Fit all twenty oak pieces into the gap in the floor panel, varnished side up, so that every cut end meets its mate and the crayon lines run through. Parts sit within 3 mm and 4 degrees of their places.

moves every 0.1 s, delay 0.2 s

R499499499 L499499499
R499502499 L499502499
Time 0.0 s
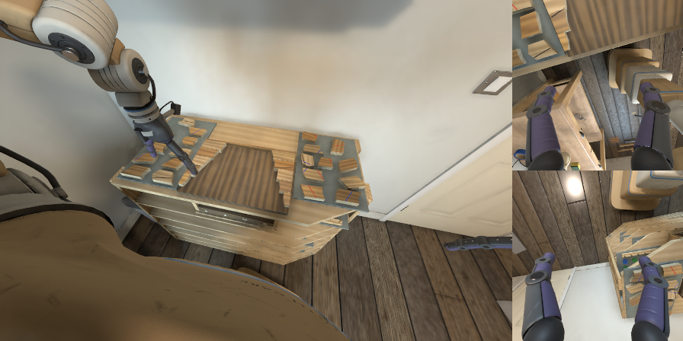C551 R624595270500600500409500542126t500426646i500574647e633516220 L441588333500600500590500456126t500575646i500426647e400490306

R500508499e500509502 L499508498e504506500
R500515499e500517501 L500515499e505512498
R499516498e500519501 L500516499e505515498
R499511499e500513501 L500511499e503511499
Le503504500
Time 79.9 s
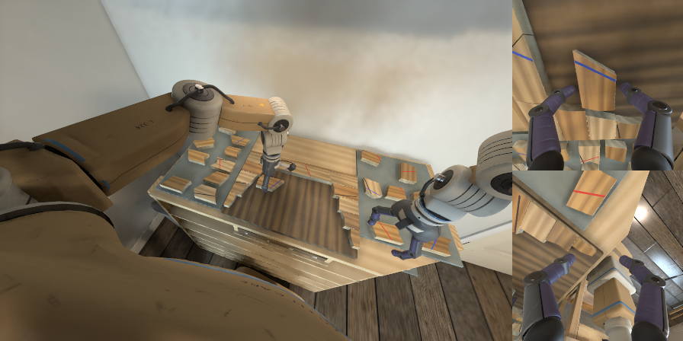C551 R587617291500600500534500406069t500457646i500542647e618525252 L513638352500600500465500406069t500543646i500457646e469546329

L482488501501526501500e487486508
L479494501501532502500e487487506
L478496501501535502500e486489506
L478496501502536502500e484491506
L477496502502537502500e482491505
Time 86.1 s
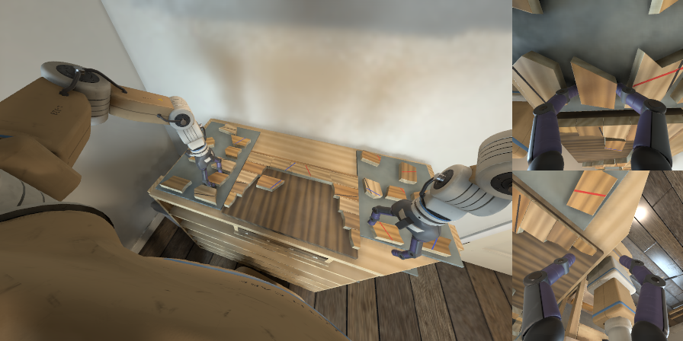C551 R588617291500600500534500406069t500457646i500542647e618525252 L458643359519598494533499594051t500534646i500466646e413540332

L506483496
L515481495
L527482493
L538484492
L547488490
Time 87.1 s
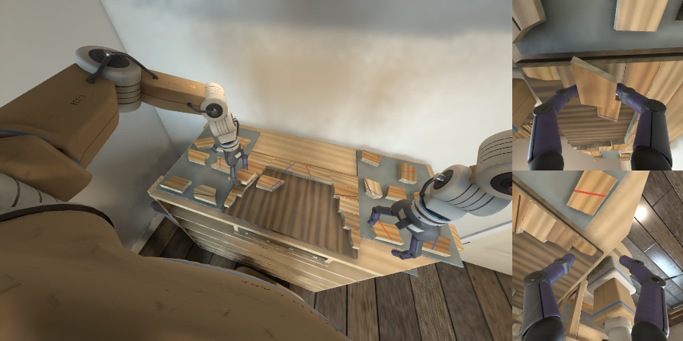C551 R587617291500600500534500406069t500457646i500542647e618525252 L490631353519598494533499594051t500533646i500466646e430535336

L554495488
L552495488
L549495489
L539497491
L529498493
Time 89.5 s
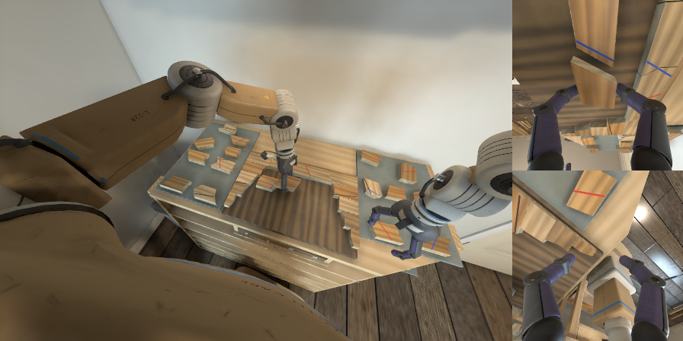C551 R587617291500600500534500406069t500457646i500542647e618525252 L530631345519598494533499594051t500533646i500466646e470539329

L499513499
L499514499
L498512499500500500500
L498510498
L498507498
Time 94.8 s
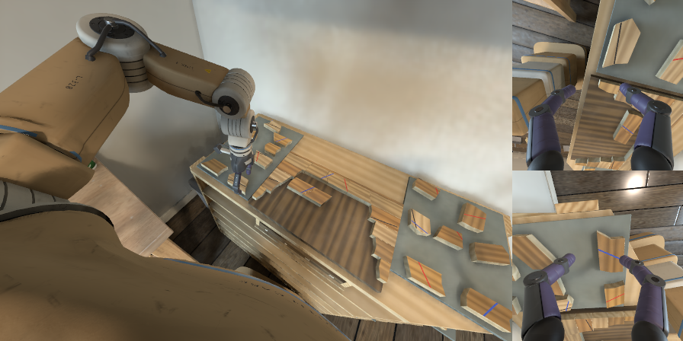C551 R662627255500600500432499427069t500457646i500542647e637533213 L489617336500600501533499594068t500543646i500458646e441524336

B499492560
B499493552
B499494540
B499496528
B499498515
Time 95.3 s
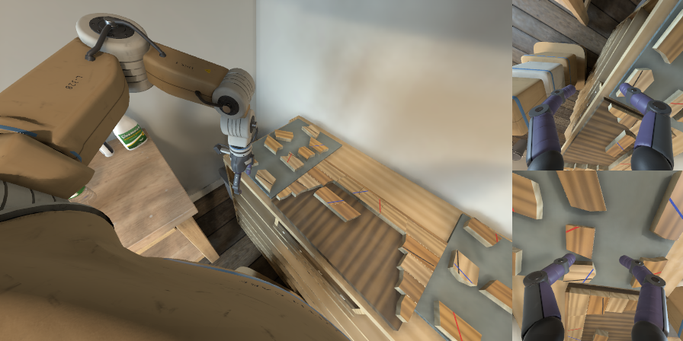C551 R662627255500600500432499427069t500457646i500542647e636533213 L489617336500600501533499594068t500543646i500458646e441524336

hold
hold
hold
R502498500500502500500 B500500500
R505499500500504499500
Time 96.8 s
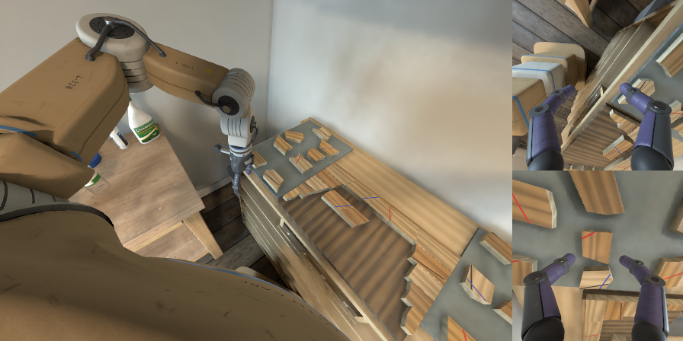C551 R670630250500600500421500438069t500457646i500542647e637536212 L489617336499600501533499594068t500543646i500458646e441524336

hold
hold
R499502498
R500507498
R501513498
R501517499
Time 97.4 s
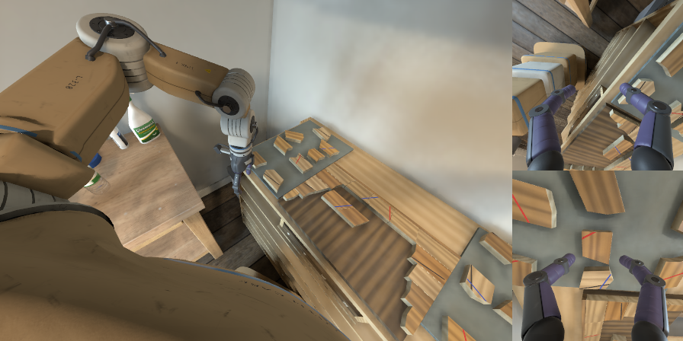C551 R670630250500600500421500438069t500457646i500542647e637536213 L489617336499600501533499594068t500543646i500458646e441524336

R500517499
R499515499
R499511499
R499507500
hold
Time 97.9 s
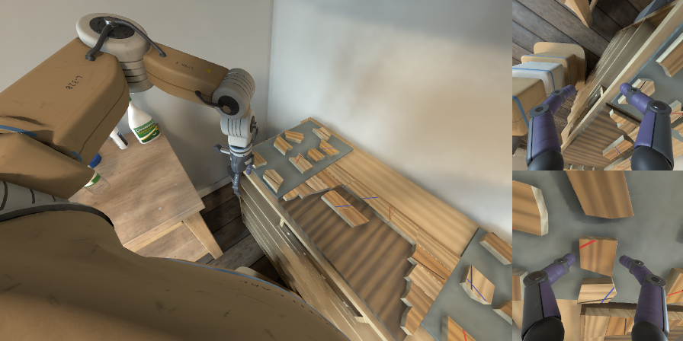C551 R671640249500600499421499438069t500457646i500542647e636541216 L489617336499600501533499594068t500543646i500458646e441524336

R498499499
hold
hold
Rt500512500i500488500
hold
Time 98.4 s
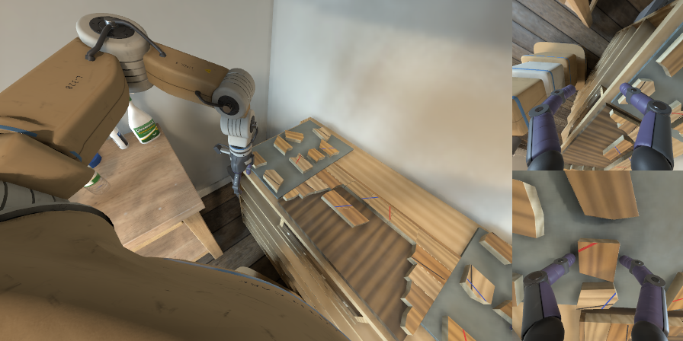C551 R671642249500600500421500438069t500457646i500542647e636543217 L489617336499600501533499594068t500543646i500458646e441524336

Rt500512500i500488499
Rt500503500i500494499
Rt500509498i500484496
Rt500516496i500474493
Rt500518495i500473492
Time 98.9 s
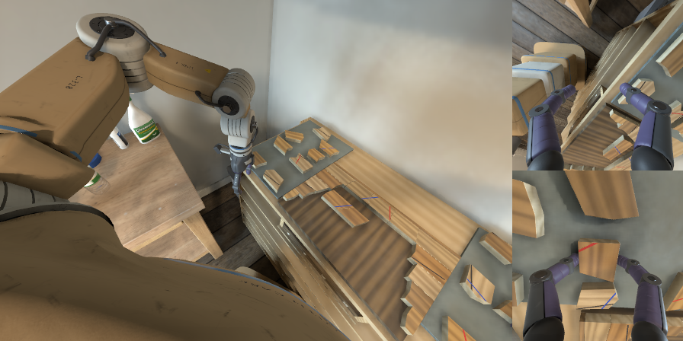C551 R671642249500600500421500438053t500465646i500535647e636543217 L489617336499600501533499594068t500543646i500458646e441524336

Rt500520495i500472492
R499496499
R499492499
R496487500
R491482503500501500500
R484480509
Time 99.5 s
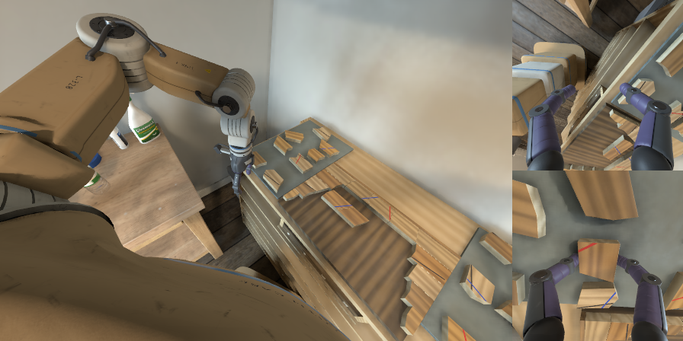C551 R671642249500600500421500438051t500466646i500534647e636542217 L489617336499600501533499594068t500543646i500458646e441524336

R475481516
R465485524
R456490529
R453493531500501501500
R452494532e495498523
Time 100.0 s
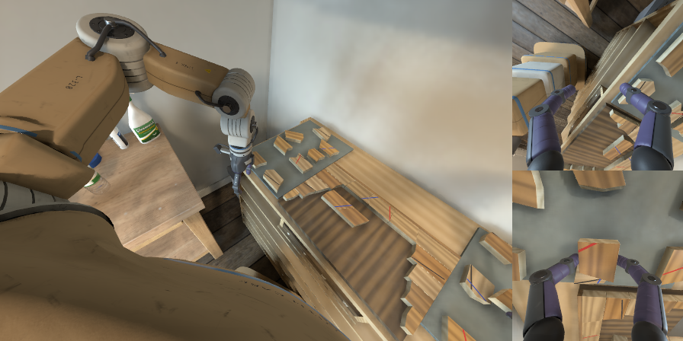C551 R661633256501600500421500439051t500466646i500534647e636537214 L489617336499600501533499594068t500543646i500458646e441524336

R451494533e494497530
R451494535500501500500e491498535
R451494534e488500536
R449495533e485501537
R449496532e482502538
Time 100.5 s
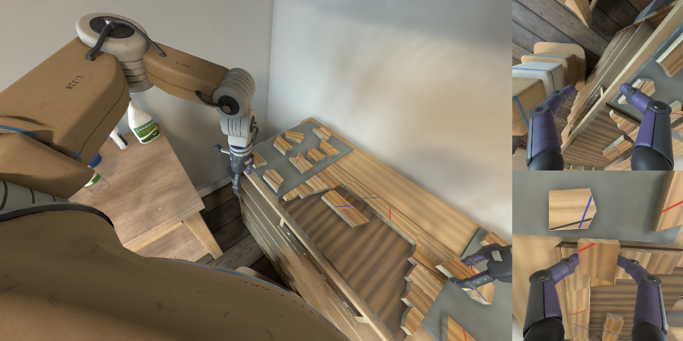C551 R636630274501600500420500440051t500466646i500534647e634536226 L489617336499600501533499594068t500543646i500458646e441524336

R451495533e478502539
R452494533500501501500e475501541
R456494530e473495539
R463496525e474495532
R471498519501500500500e479499524
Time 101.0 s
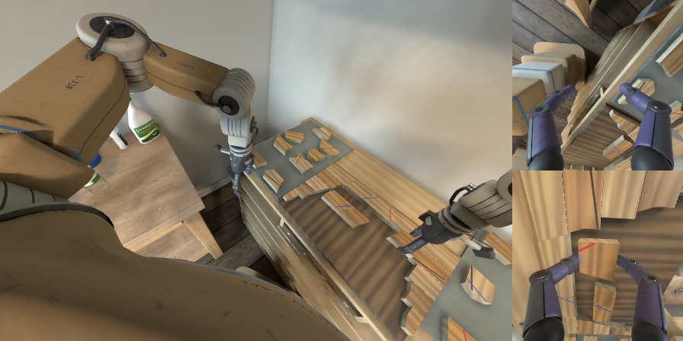C551 R610629293500600499419500441051t500466646i500534647e624536246 L490617336500600501533499594068t500543646i500458646e442524336

R481501511
R490502505
R498501501
R500501500
hold
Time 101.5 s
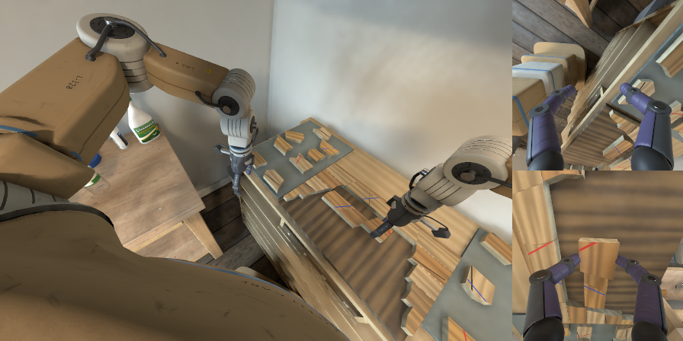C551 R596629302500600500419500441051t500466646i500534647e615536257 L490617336500600501533499594068t500543646i500458646e442524336

hold
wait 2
R500499498
R501499498
hold
hold
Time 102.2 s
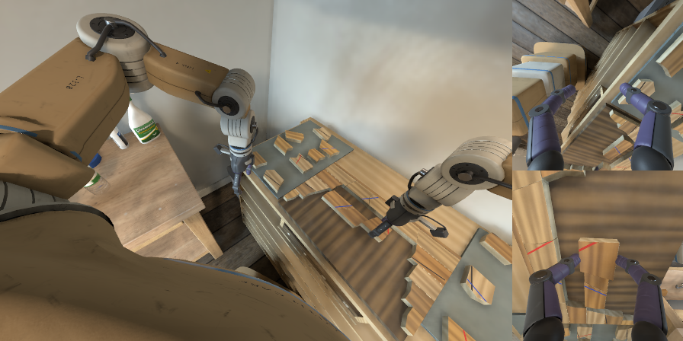C551 R596630302500600500419500441051t500466646i500534647e614536257 L490617336500600501533499594068t500543646i500458646e442524336

hold
R500502498
R501506498
R501510497
R501512497
R500513498
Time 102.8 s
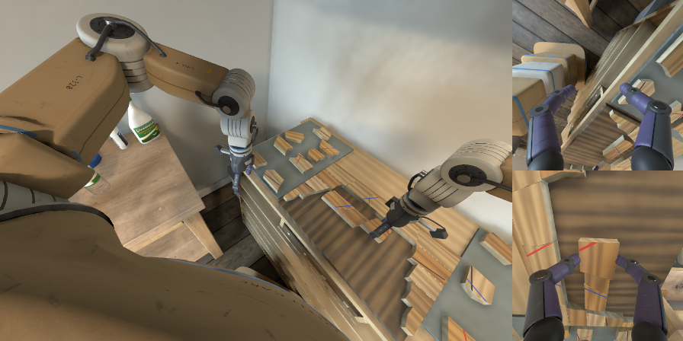C551 R597631302500600500419500441051t500466646i500534647e615537257 L490617336500600501533499594068t500543646i500458646e442524336

R499512498
R499509499
R499507499
R499504500
R498501501
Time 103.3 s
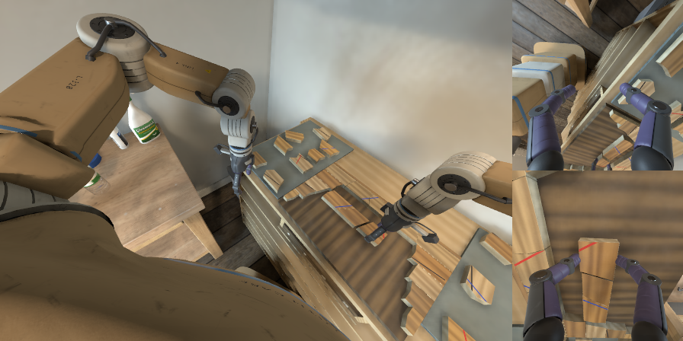C551 R597638301500600500419500441051t500466646i500534647e614542257 L490617336500600501533499594068t500543646i500458646e442524336

R498500501
R498500501
hold
hold
hold
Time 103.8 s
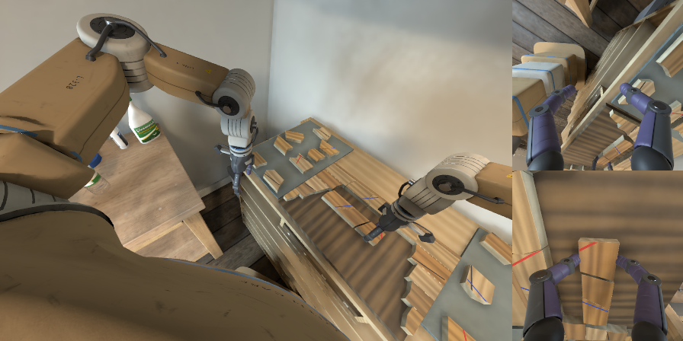C551 R597640302500600500419500441051t500467646i500534646e613542258 L490617336500600501533499594068t500543646i500458646e442524336

Rt500510498i500485497
Rt500501500i500499500
Rt500498500i500502500
Rt500496500i500504500
Rt500492500i500507500
R500499498t500492500i500507500
Rt500495500i500504500
Rt500499500
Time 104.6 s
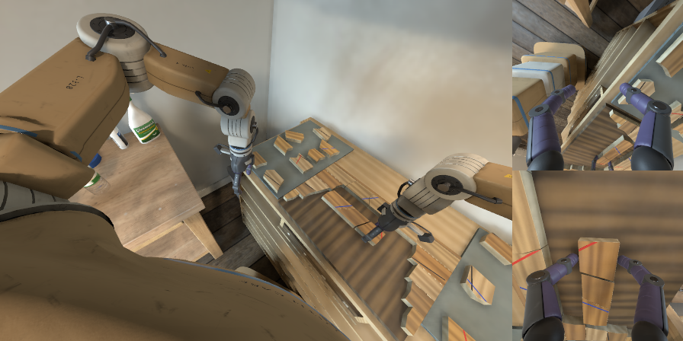C551 R597640302500600500419500441063t500460646i500540647e613543258 L490617336500600501533499594068t500543646i500458646e442524336

R499496499
R499492499
R502488497500501500500
R506484493500502500500
R514483487501503500500
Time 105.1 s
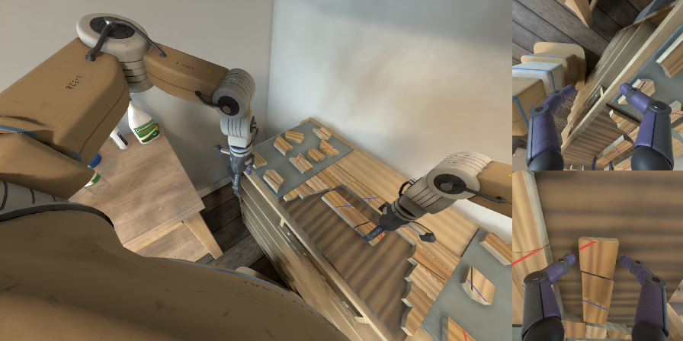C551 R597638302500600500419500441068t500457646i500542647e613542258 L490617336500600501533499594068t500543646i500458646e442524336

R525484479501505501500
R535487471501508501500
R541493464502510501500
R543496461502510502500e527494456
R544496460502510502500e523495454
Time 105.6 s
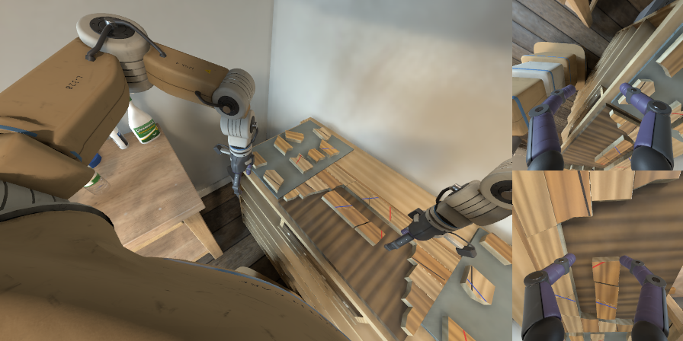C551 R610631292499600502413500450068t500457646i500542647e623537246 L490617336500600501533499594068t500543646i500458646e442524336

R543496461502510501500
R544497462502511500500
R543496463502511500500
R543495462503511501500
R542495462503510501500
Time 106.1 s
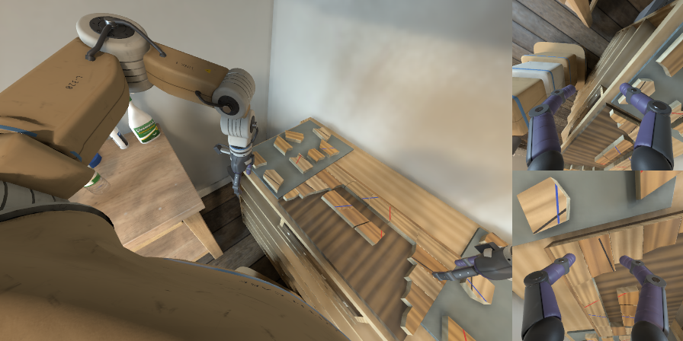C551 R634630272498600507405500468068t500457646i500542647e635536220 L490617336500600501533499594068t500543646i500458646e441524336

R543496461502510500500
R543496462502510499500
R543497462502511500500
R543497462503511500500
R544496461503511499500
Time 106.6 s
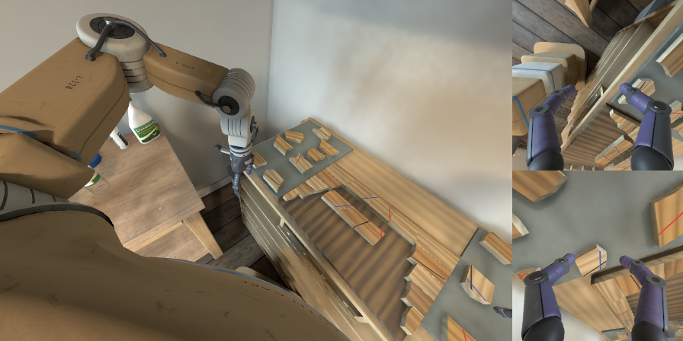C551 R659628251498599513401500487068t500457646i500542647e637536199 L489617336500600501533499594068t500543646i500458646e441524336

R544495460502511499500
R545495460502511499500
R542497463502510499500
R535497468502509499500e502503520
R526497478501506498500
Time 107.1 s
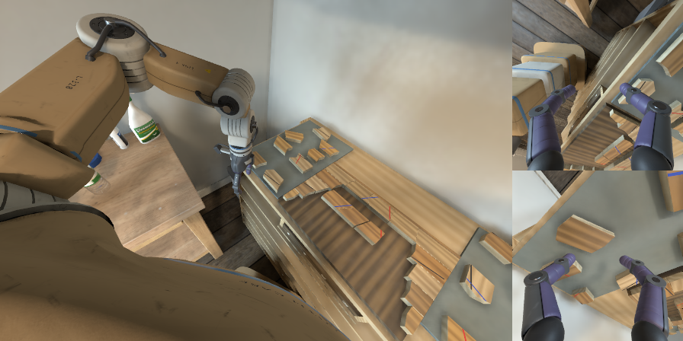C551 R684627230501598518400499508068t500457646i500542647e636538193 L489617336500600501533499594068t500543646i500458646e441524337

R518496485501504498500
R509498492500503499500
R503498496
hold
hold
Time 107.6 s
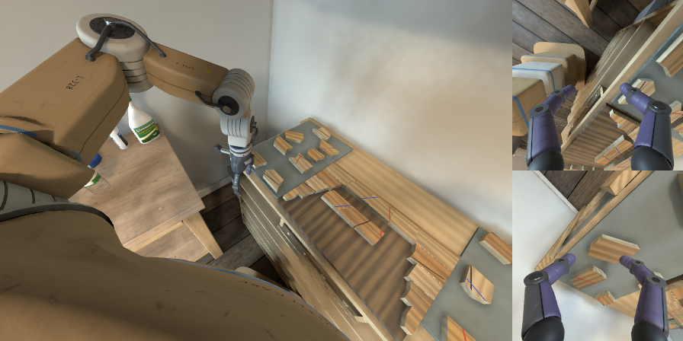C551 R695627221503598520401500517068t500457646i500542647e637540202 L489617336499600501533499594068t500543646i500458646e441524337

hold
hold
R497498500
R496497501
R495497501
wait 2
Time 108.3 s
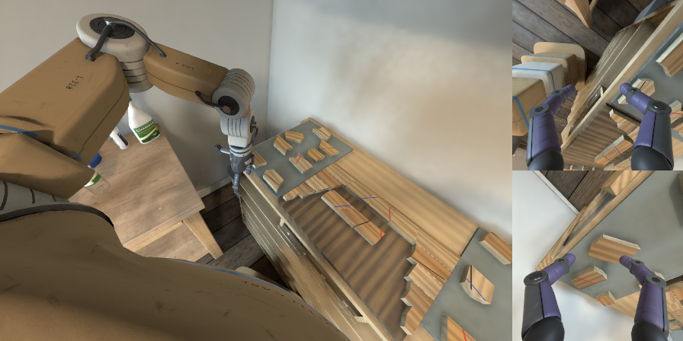C551 R695627221503598520401500517068t500457646i500542647e637540202 L489617336499600501533499594068t500543646i500458646e441524336

hold
B499499504
B495495514
B490489528
B486484542
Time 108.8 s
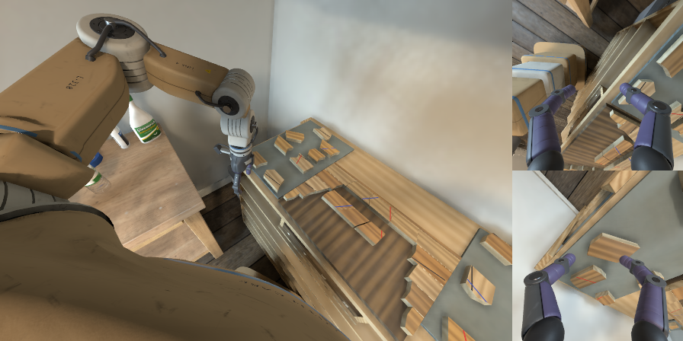C551 R694626221503598520401500517068t500457646i500542647e637540201 L489617336499600501533499594068t500543646i500458646e441524336

B482480554
B479477561
B477473570
B476472572
B476472573
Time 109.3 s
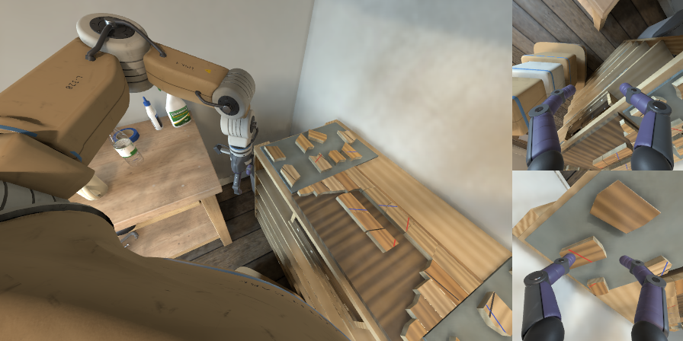C551 R694626221503598520401500517068t500457646i500542647e636540199 L489617336500600501533499594068t500543646i500458646e444524339

B477473570
B478475566
B481479555
B485483546
B489488534
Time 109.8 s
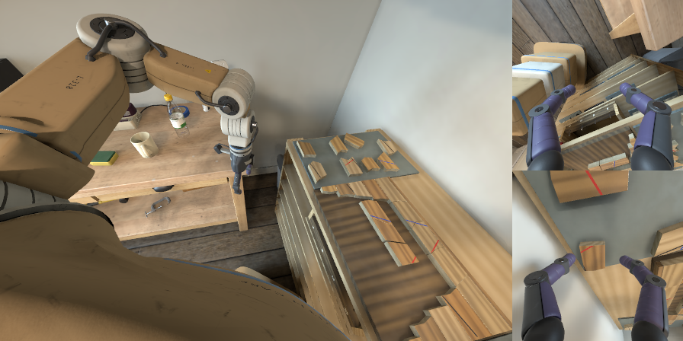C550 R694627222503598520401500517068t500457646i500542647e636540201 L489617336500600501533499594068t500543646i500458646e443524340

B493493519
hold
hold
hold
hold
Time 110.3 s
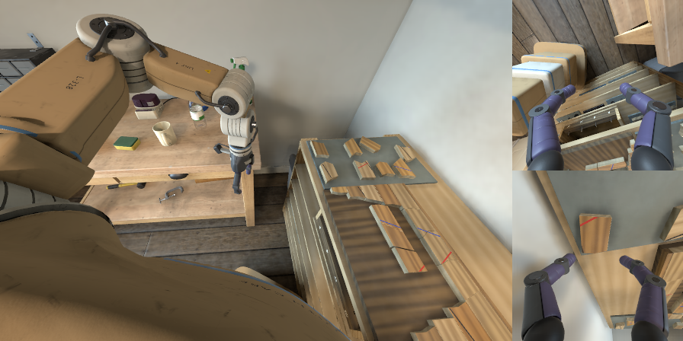C550 R694627222503598520401500517068t500457646i500542647e637540202 L489617337500600501533499594068t500543646i500458646e441524337

hold
R500502494
R502505491501501500500
R500504495
R498501498
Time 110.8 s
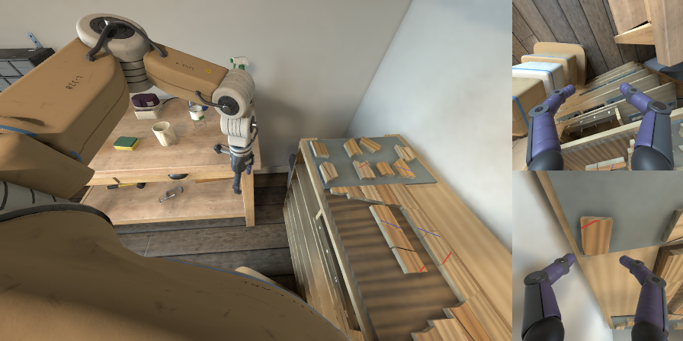C551 R695628220503598520401500517068t500457646i500542647e637541202 L489617336499600501533499594068t500543646i500458646e441524337

R498499500
hold
hold
R497498499
hold
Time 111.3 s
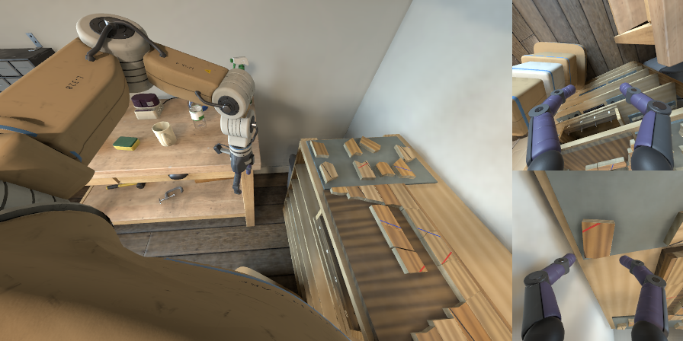C551 R696629219503598521402500518068t500457646i500542647e637543203 L489617336499600501533499594068t500543646i500458646e441524337

hold
R497503499
R497509498
R498515498
R499518497
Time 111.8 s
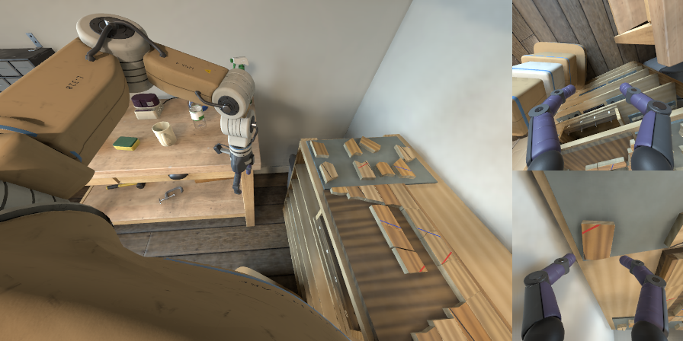C551 R695631219503598520402500518068t500457646i500542647e637543202 L489617336499600501533499594068t500543646i500458646e441524337

R498518498
R497516499
R497512499
R497507500
R498503500
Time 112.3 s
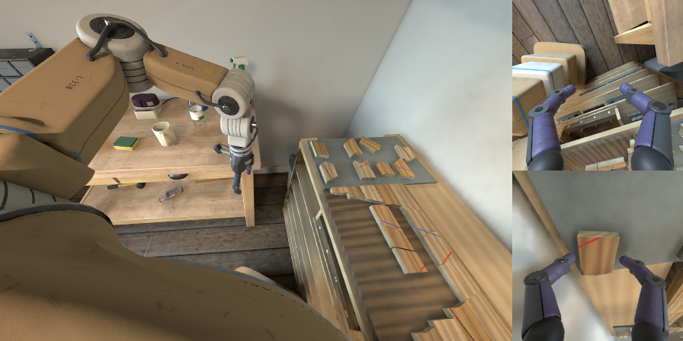C551 R695641218503598520402499518068t500457646i500542647e635551205 L489617336499600501533499594068t500543646i500458646e441524336

hold
hold
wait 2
Rt500506500i500494500
Rt500512500i500488500
Rt500512500i500488500
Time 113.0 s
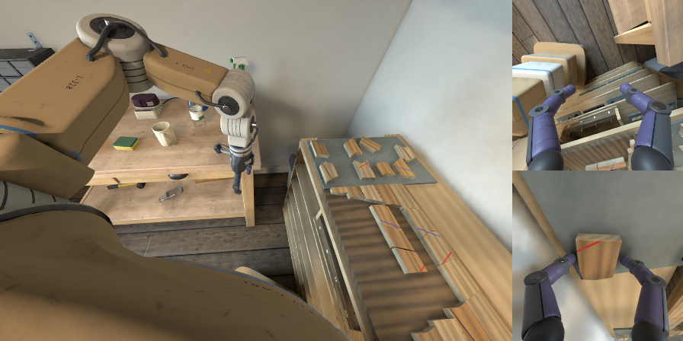C551 R695643219503598521402500518068t500457646i500542647e635553205 L489617336499600501533499594068t500543646i500458646e441524336

Rt500502500i500497500
Rt500505498i500490498
Rt500513497i500479495
Rt500518496i500474493
Rt500517496
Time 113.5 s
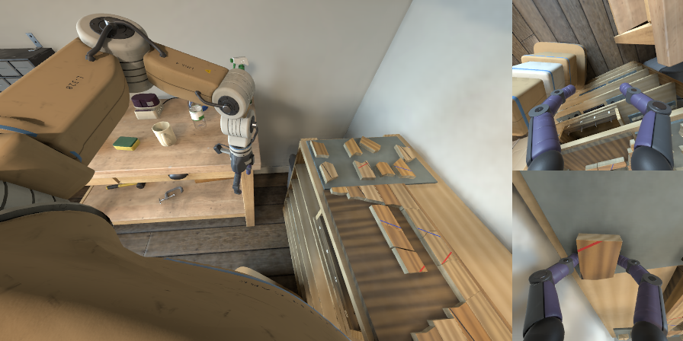C551 R695643219503598521402500518054t500465646i500535647e635553205 L489617336499600501533499594068t500543646i500458646e441524336

Rt500520495i500473492
R497493500t500519495
R498489501499501499500
R498484504499503499500
R497481510500506500500
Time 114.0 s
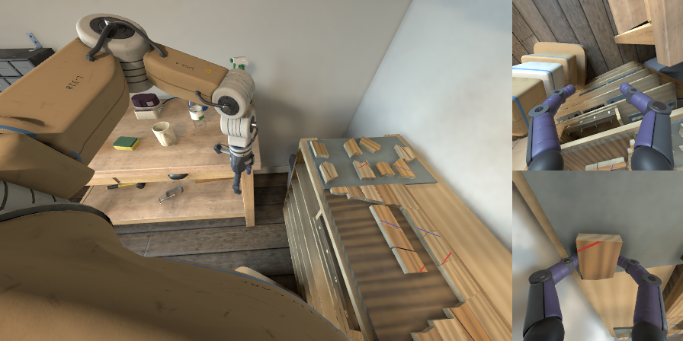C551 R695642219504598520402500518051t500466646i500534646e635553205 L489617336499600501533499594068t500543646i500458646e441524337

R496482522500512500500
R495483535500518500500
R493487546500522500500
R491492552500525500500
R487495554500525500500
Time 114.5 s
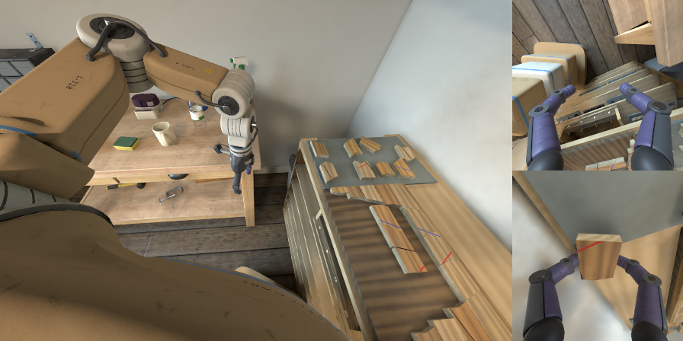C551 R695634231509598519408501539051t500466646i500534646e636545205 L489617336499600501533499594068t500543646i500458646e441524337

R483496554500523500500
R478497554501522500500
R474497553501521500500
R470496550500520500500
R465495550500519500500
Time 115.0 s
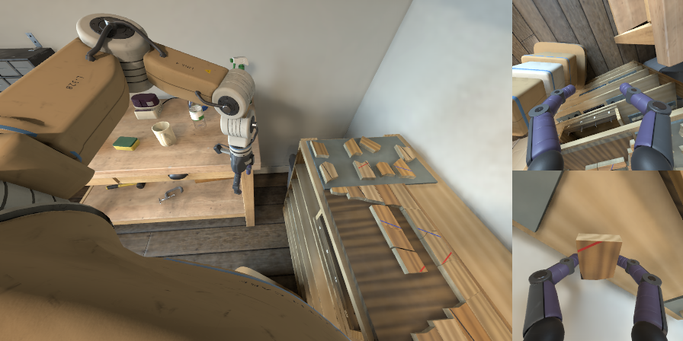C551 R687632260516598513434500575051t500466646i500534646e635545218 L489617336499600501533499594068t500543646i500458646e441524336

R462494548500518500500
R461495543500518500500
R458496540500518500500
R454496538500517500500
R450496535500517500500
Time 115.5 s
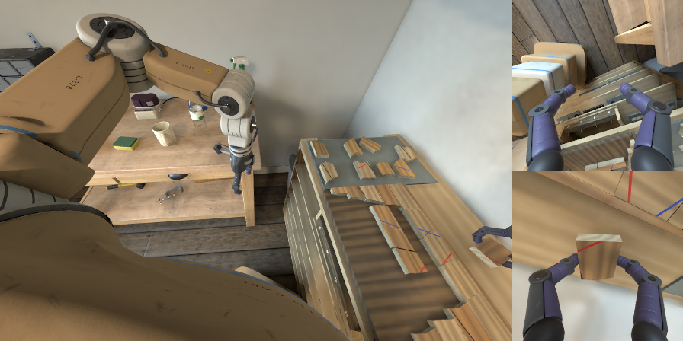C551 R669631286520598507464501593051t500466646i500534646e629546236 L489617336499600501533499594068t500543646i500458646e441524336

R448496531501518500500
R446497526501518500500e473500533
R444498522500518500500e469500533
R442497519500519500500e467500532
R441497516500520501500e465499529
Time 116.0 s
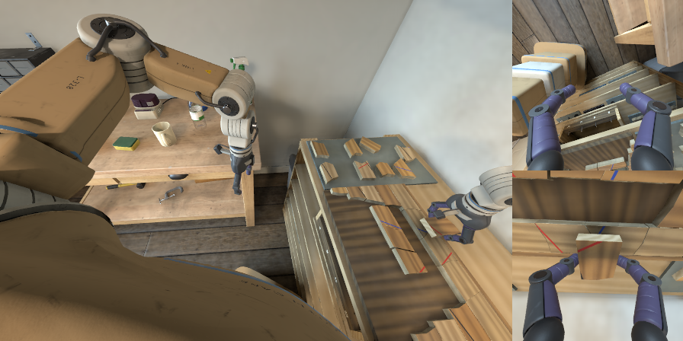C551 R642631303521598501496500600051t500466646i500534646e617548253 L489617336499600501533499594068t500543646i500458646e441525336

R443496511500520501500e465494528
R443497508500521500500e463491525
R443497504500522500500e464490521
R443497500500523500500e465491518
R450496497500522500500e469493515
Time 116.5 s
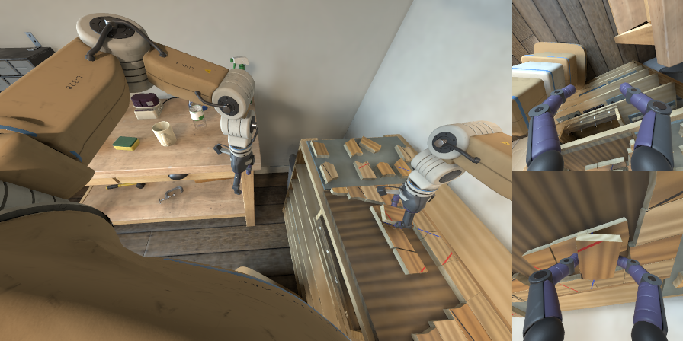C551 R611629311520598493533500594051t500466646i500534646e600545266 L490617336500600501533499594068t500543646i500458646e442524336

R459495496500519501500e474495512
R471496497500513501500e479498509
R482498497500508500500e485500504
R491499497500504500500e490501504
R497498497500502501500
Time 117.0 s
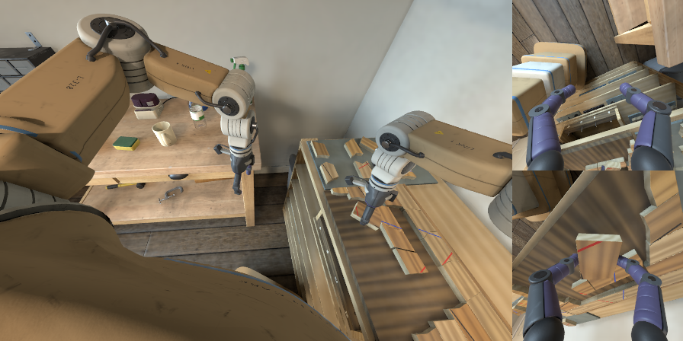C551 R589628311517598487562500578051t500466646i500534646e587541273 L490617336500600501533499594068t500543646i500458646e442524336

hold
hold
hold
hold
R501499496
R502499495
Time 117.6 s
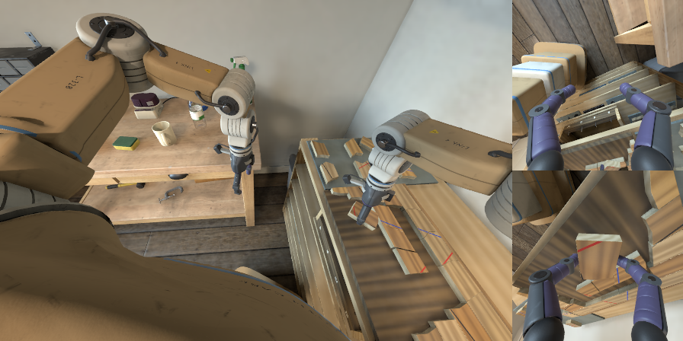C551 R587628311516598486564500577051t500466646i500534646e586540273 L490617336500600501533499594068t500543646i500458646e442524336

R502499495
hold
hold
hold
B500501498
B502503489
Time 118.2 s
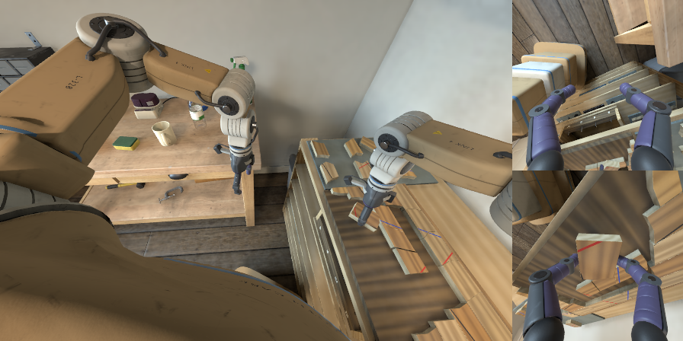C551 R588628310516598486564500577051t500466646i500534646e587540273 L490617336500600501533499594068t500543646i500458646e442524336

B505506478
B508509467
B510511456
B512514447
B513516440
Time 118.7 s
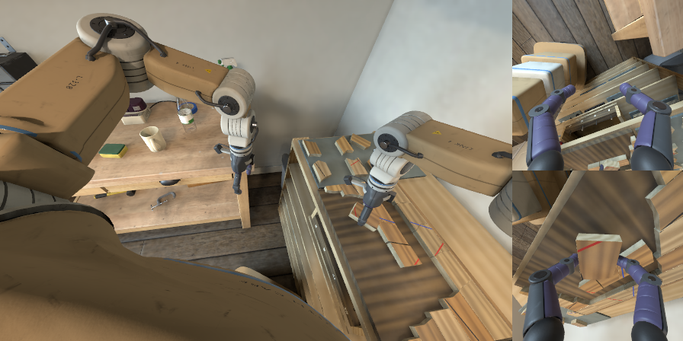C551 R588628311516598486564500577051t500466646i500534646e586541274 L490617336500600501533499594068t500543646i500458646e441524334

B515518433
B517519427
B518520423
B518520421
B519521420
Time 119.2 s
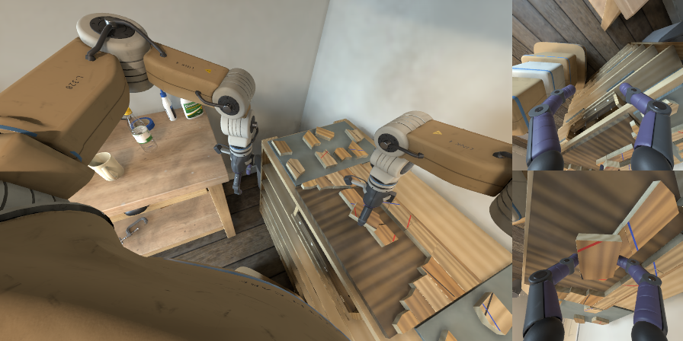C551 R588628311516598487564500577051t500466646i500534646e587540274 L490617336500600501533499594068t500543646i500458646e440524333

B518520424
B517519426
B515517433
B514516438
B512514446
